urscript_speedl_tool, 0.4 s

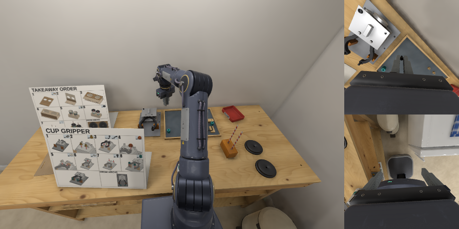R 405 431 -90, 0 100 0, 11 0 -99, 110. L -39 557 662, 0 100 0, 76 0 65, 9. Base. Head 84 45. Camera 685, 0 71 71, 100 0 0

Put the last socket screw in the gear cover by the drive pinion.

speedl(in_tool([-0.001, 0.000, 0.000, 0.00, 0.00, 0.00]), a=5) # right
rq_move(0) # right
speedl(in_tool([0.118, -0.086, 0.037, 0.00, 0.00, -0.47]), a=5) # left
rq_move(255) # left
set_base([0.000, 0.000, 0.000])
set_head([0.00, 0.00])
